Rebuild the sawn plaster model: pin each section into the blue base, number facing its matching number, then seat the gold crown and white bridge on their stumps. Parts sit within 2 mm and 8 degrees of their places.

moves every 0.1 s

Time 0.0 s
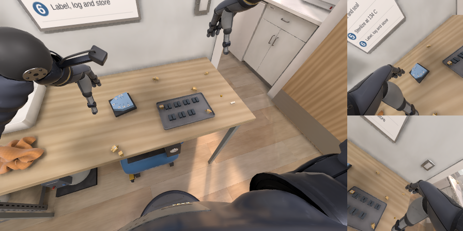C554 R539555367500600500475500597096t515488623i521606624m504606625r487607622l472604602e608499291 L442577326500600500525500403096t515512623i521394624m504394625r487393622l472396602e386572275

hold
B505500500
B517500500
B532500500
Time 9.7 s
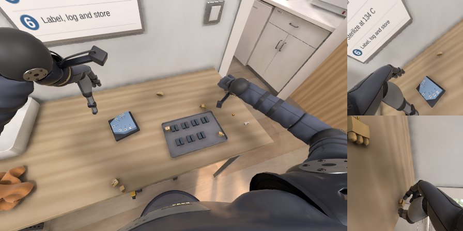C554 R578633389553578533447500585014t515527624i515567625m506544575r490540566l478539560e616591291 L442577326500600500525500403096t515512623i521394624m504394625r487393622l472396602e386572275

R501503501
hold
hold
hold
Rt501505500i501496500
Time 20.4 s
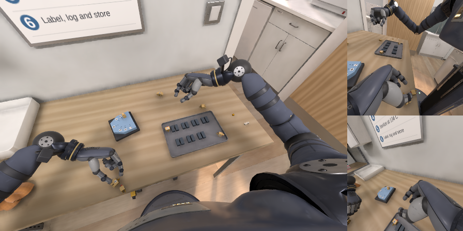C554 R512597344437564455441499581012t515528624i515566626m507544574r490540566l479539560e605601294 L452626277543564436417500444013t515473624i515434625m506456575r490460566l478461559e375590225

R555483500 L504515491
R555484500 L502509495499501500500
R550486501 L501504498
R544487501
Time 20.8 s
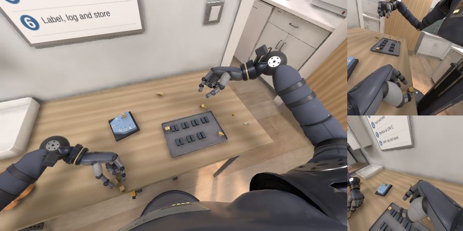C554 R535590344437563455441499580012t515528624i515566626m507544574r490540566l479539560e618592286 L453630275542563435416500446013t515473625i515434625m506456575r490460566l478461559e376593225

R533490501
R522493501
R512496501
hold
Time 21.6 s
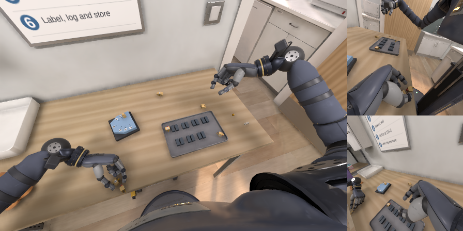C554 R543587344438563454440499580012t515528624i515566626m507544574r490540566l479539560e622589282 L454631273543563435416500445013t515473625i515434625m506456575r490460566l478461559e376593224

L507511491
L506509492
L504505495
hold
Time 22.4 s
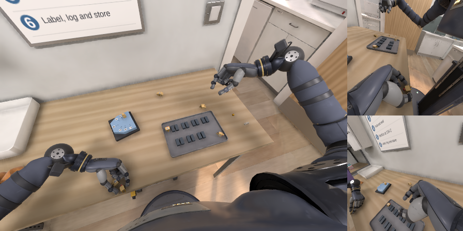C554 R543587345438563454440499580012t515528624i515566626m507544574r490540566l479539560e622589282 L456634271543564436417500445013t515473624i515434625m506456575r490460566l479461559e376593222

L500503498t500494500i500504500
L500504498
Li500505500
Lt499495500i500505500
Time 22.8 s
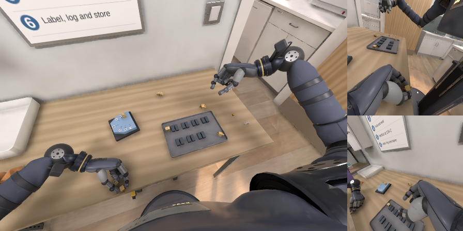C554 R543587345437563454440499580012t515528624i515566626m507544574r490540566l479539560e622589282 L456634271543564437417501445006t516468625i515438625m506456574r490460566l479461559e376593222

Lt499495500i500505500
Lt499497500i500501500
Lt500496498i501504498m500500499r500500499
L501503498498500499500t500492497i502509497m500500497r500500497l500499498
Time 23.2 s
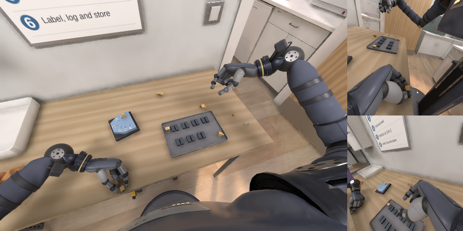C554 R543587345438563454440499580012t515528624i515566626m507544574r490540566l479539560e622589282 L456634271543564436417501445004t516467625i515439626m506456574r490460566l479461559e376593222

L501501498t500488496i502512496l500500497
L500498497m500500497r500500497
L500492498m500500497r500500497l500500498
L500486500t501490497i501509497m500500497r500500497l501499498
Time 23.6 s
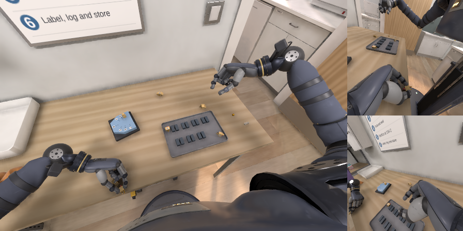C554 R543587345438563454440499580012t515528624i515566626m507544574r490540566l479539560e622589282 L457632270543563436417500445003t515466624i516441625m506456570r490460562l479461556e376593221

L500485501t501494498i501505498m500500497r500500497l501499498
L500488501t501495499i501504499m500500497r500500497l500499498
L500493500m500500497r500499498
hold
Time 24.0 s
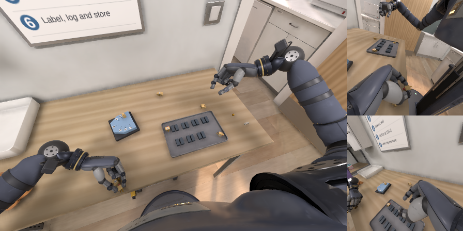C554 R543587345438563454440499580012t515528624i515566626m507544574r490540566l479539560e622589282 L456627270543563435417500445004t516466624i516440625m506456567r491459559l479460554e375591222

hold
hold
L500500504497500502500
L499500508494500505500
L498499514490501508500
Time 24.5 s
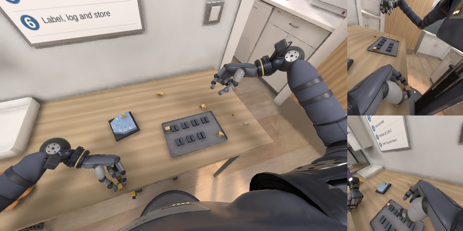C554 R543587345438563454440499580012t515528624i515566626m507544574r490540566l479539560e622589282 L456627272541561433417495445004t516466625i516440625m506456566r491459559l479459553e376592225

L498498519485501511500
L497497524483500516500
L496497526482500520500i500506498m500500501r499499500
L497497527484499522500
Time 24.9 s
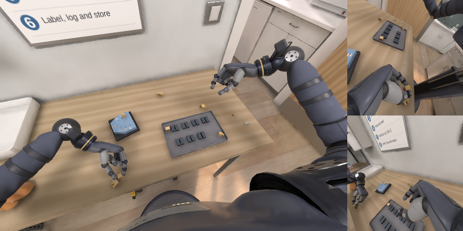C554 R543587344438563454440499580012t515528624i515566626m507544574r490540566l479539560e622589282 L454626281528550418422463450004t516466625i516440625m506456566r490459559l479459553e380595242

L497496527487498524500t501494498i501507498m500501500
L497495526490498526500t501492498i501508498m500500498r500499499l500500499
L497495526493498527500t501491497i501509497r500499498l500499498
L497495526496497527500t501490497i501510497m500499498e510478541
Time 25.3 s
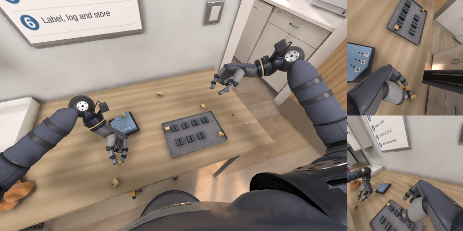C554 R543587344438563454440499580012t515528624i515566626m507544574r490540566l479539560e622589282 L452624293512544411445428457003t516466624i516440625m506456565r490458558l478459553e386592261

L497495525499496527500t501489496i502511496m500499498r500499498e506466540
L497495525502494527500e505459537
L496495526505493527500l500500499e508461533
L497494526507494527500t501490497i501509497m500500499e512462531
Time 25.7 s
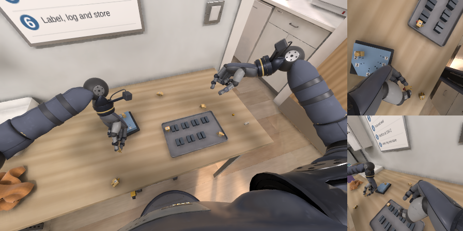C554 R543587344438563454440499580012t515528624i515566626m507544574r490540566l479539560e622589282 L450622304501548412483414452003t516466624i516441625m506455563r490457556l478458551e389576277

L497495525508494527500t501491498i501508498e516458531
L497495525509493526500t501490497i501509497e519459528
L497494525511493525500t501492498e521464524
L496494524513493523500t501491497e521465520
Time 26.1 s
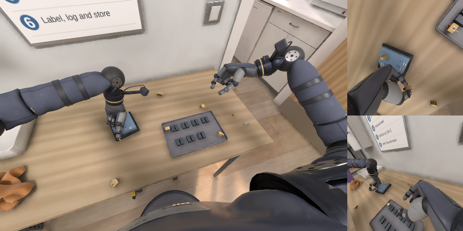C554 R543587344438563454440499580012t515528624i515566626m507544574r490540566l479539560e622589282 L448620316489558419522422441003t516466624i516440625m507455563r490457556l478459551e398558290

L495495523515493522500t501492497e521469517
L496495523517494522500t500495499i501505499m500500501e525469516
L497495523518494521500t500496499m500501502r500501501l501500501e525476514
L498494524519494521500t500495499r500501502l501501502e528477513
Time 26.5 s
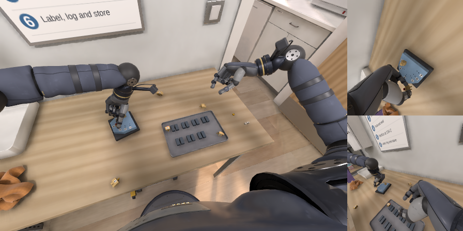C554 R543587344438563454440499580012t515528624i515566626m507544574r490540566l479539560e622588282 L446617327475571434551451429004t516466624i516440626m507455564r490457556l478459551e408545297

L498496524519494521500m500501502e532480513
L498496523518494520500m500500502e532488512
L498499521516495518500r500500501l500500501e529497510
L498503517513496514500t501493498i501507498
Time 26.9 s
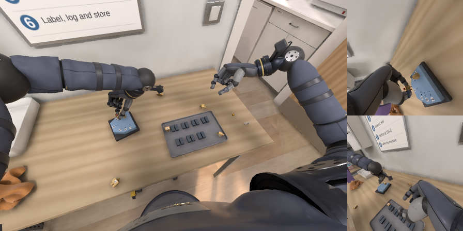C554 R543587345438563454440499580012t515528624i515566626m507544574r490540566l479539560e621589282 L444617338458576451567489426004t516466624i516440626m507456566r490458558l478460553e422540302

L499507512510497510500t500495499i500506498
L499511506506499506500i500505498
L500512501502500503500
L500509500
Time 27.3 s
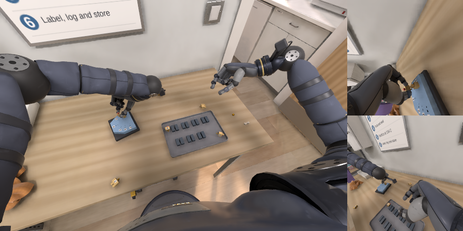C554 R543587344438563454440499580012t515528624i515566626m507544574r490540566l479539560e622589282 L444620342451576457569503428004t516467625i516440625m507456566r490458559l478459553e428544304

L500506500m500500501
L500504500
L500502499
hold
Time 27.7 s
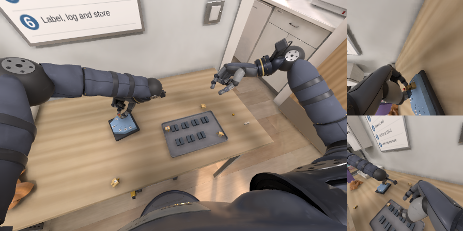C554 R543587344438563454440499580012t515528624i515566626m507544574r490540566l479539560e622589282 L444622342451576457569503428004t516466625i516440625m507456567r490458559l478459553e428545304

L500500500
hold
L500500500
hold
L500500501499501498500
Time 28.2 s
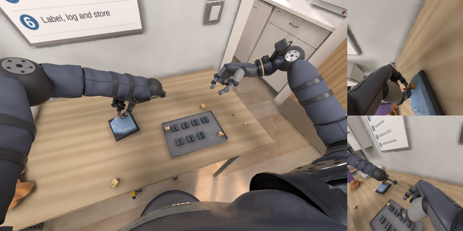C554 R543587344438563454440499580012t515528624i515566626m507544574r490540566l479539560e622589282 L444623342451576457569503427004t516466625i516440625m507456567r490458559l478459553e428545304

L501501501497502497500
L501502501
L500502500
L500502500
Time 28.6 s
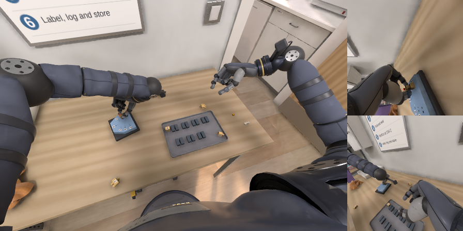C554 R543587344437563454440499580012t515528624i515566626m507544574r490540566l479539560e622589282 L444623342452576456568500426004t516466625i516440625m507456567r490458559l478459553e427545304

L500502500
hold
hold
L499503500
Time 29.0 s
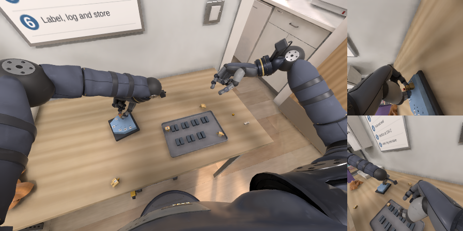C554 R543587345437563454440499580012t515528624i515566626m507544574r490540566l479539560e621589282 L444624342452576456568500426004t516466625i516440625m507456567r490458559l478459553e428546304

L500504500t501493498i501507498m500500499
L500504499t501494498i501505499r500500499
L500503499t501495498
L500503500r500501500
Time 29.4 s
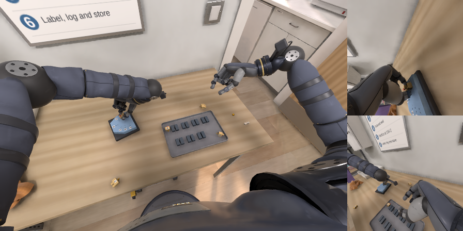C554 R543587345437563454440499580012t515528624i515566626m507544574r490540566l479539560e622589282 L444625342452576456568500426004t516466624i516440625m507456566r490458558l478459553e428547304

L500503500m500500501
Lt500495499r500500501
Lt501494499i501506498
Lt501493499i501507498m500500499r500499499
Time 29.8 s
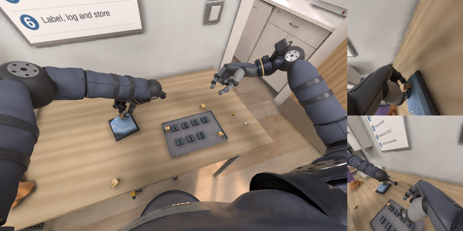C554 R543587345437563454440499580012t515528624i515566626m507544574r490540566l479539560e622589282 L444626342452576456568500426003t515466624i516440625m507456567r490458559l478459553e428547304

Lt501492498i501509498m500500498l500499499
Lt501493498i501507498
Lt501498499i501502499m500500501l501500500
Lt500501500i500499500r500501501l500501501
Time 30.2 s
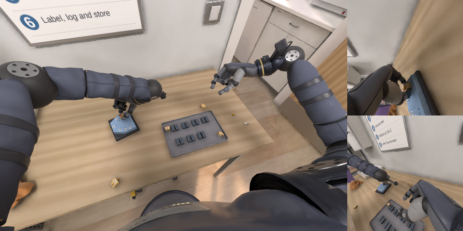C554 R543587345437563454440499580012t515528624i515566626m507544574r490540566l479539560e622589282 L444626342452576456568500426004t515466624i516440625m507456566r490458558l478459553e428547304

Lt500503500i500497500
Lt500504500i499496500r500500501
Li500496500
Lt501503500i500496500
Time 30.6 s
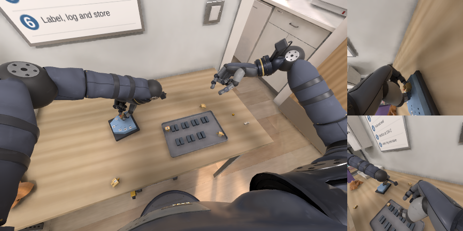C554 R543587345437563454440499580012t515528624i515566626m507544574r490540566l479539560e622589282 L444626342452576456568500426009t515470624i516437625m507456567r490458559l478460554e428547304

hold
Lt501502500i500496500
Li500497501
L500500500
L499496500t501500500i500497501m499501507r500502507l501501506
L499492499500501500500t500495499i500503499m499501506r500502506l501501505
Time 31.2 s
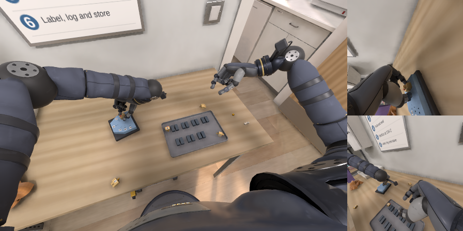C554 R543587345437563454440499580012t515528624i515566626m507544574r490540566l479539560e621589282 L444625342452576456568500426012t515472624i516434626m507456568r490459561l478460555e428547304

L500487496500504500500t499500501i499501500m500500503r500500502l500500502
L501484492500508500500m500500502r500500502l500500502
L501485487501513501500t500503501e489479495
L501489481501519501500m500500502l501500501e488478494
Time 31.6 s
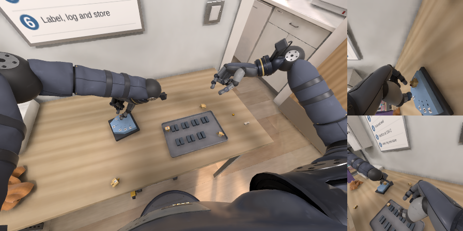C554 R543587344438563454440499580012t515528624i515566626m507544574r490540566l479539560e622589282 L444619339447576463558501418011t515471625i515434626m506457573r490460566l478461559e424540303

L501495476501524502500l501500500e486481493
L500500475502527502500e484484492
L498502479502529501500e481494491
L497503485501529502500e475499490
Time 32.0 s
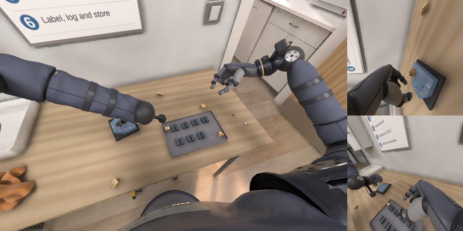C554 R543587345437563454440499580012t515528624i515566626m507544574r490540566l479539560e621589282 L444618330435575490520505402011t515472625i515434626m506457574r490460566l479461559e417534299

L494504493501529502500e477496489
L491504499502529502500e473496486
L490503503502529501500e460507478
L490502504502529501500e450515470
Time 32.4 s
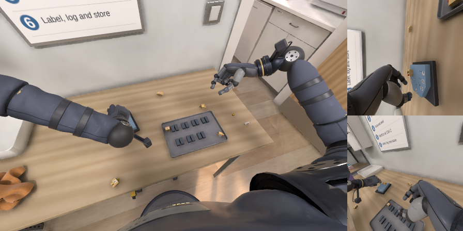C554 R543587345437563454440499580012t515528624i515566626m507544574r490540566l479539560e621589282 L441619330435573521476507403011t515472625i515434626m506457574r490460566l479461559e403534293

L490502503502529501500e449517463
L490503501502529501500e449519455
L490503498502529502500e450521447
L491502495502529502500e454519441
